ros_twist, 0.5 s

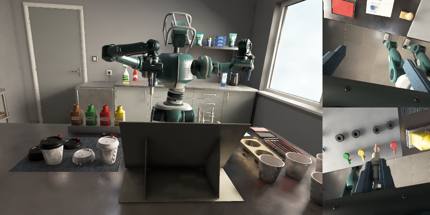R 410 -180 302, 0 0 -100, 0 -100 0, 14. L 279 381 342, 0 0 -100, 0 -100 0, 110. Base. Camera 1461 -201 467, -96 7 -27, 6 100 5

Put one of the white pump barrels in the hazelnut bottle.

right_twist: {linear: {x: 0.000, y: 0.000, z: 0.000}, angular: {x: 0.00, y: 0.00, z: 0.00}}
right_gripper: {position: 0.000}
left_twist: {linear: {x: 0.000, y: 0.000, z: 0.000}, angular: {x: 0.00, y: 0.00, z: 0.00}}
left_gripper: {position: 0.110}
cmd_vel: {linear: {x: 0.001, y: -0.177}, angular: {z: -0.001}}
